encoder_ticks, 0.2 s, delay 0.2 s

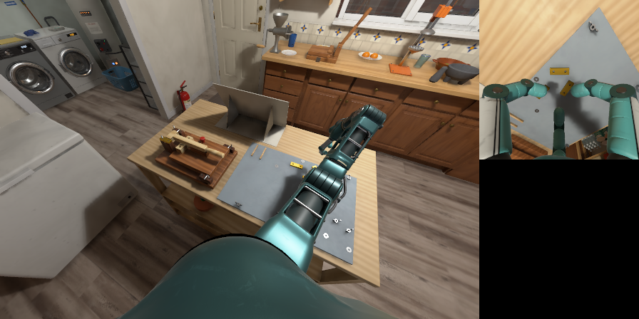R joints 47 63 54 20 -81 152, 540 -433 151, 0 0 -100, -96 27 0, 42, tips 0 -29 137, 25 15 137, -25 14 136. Torso joints 646. Base. Head -4 51. Camera 105 -5 675, 63 -4 -78, -7 -100 0
2578,2763,2659,2272,1124,3777,42,0,-29,137,25,15,137,-25,14,136,646,0,0,2048,2002,2629

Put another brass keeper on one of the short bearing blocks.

2577,2760,2661,2271,1125,3778,42,0,-29,137,26,15,136,-25,15,136,606,0,0,2048,2001,2629
